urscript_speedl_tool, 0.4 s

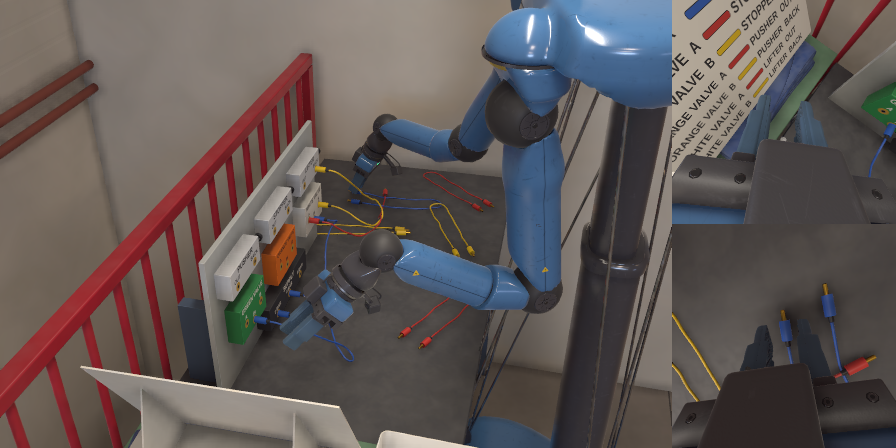R 28 1095 1974, -38 91 17, 43 1 90, 28. L -106 884 1055, -72 67 -16, -21 0 98, 28. Base. Camera 1157, -2 53 85, 100 3 0

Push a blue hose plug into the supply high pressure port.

speedl(in_tool([-0.012, -0.003, 0.016, 0.00, 0.00, 0.00]), a=5) # right
rq_move(179) # right
speedl(in_tool([0.000, 0.000, 0.000, 0.00, 0.00, 0.00]), a=5) # left
rq_move(179) # left
set_base([0.000, 0.000, 0.000])
